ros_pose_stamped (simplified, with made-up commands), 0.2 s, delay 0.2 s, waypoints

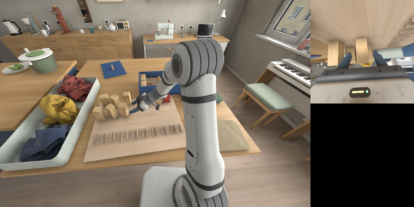R 486 329 923, -1 80 -60, -100 -1 0, 67. Base. Head 3 46. Camera 3 153 1465, 70 3 -72, 5 -100 0
pose: {position: {x: 0.4857, y: 0.3289, z: 0.9227}, orientation: {x: -0.635, y: 0.628, z: 0.320, w: 0.316}}
gripper: {position: 0.0669}
base: {forward: 0.0000, left: 0.0000, turn_left: 0.000}
head: {pan: 0.049, tilt: 0.799}

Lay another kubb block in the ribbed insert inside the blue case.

pose: {position: {x: 0.4880, y: 0.3651, z: 0.8847}, orientation: {x: -0.639, y: 0.626, z: 0.315, w: 0.318}}
base: {forward: 0.0001, left: 0.0000, turn_left: 0.000}
head: {pan: 0.034, tilt: 0.800}
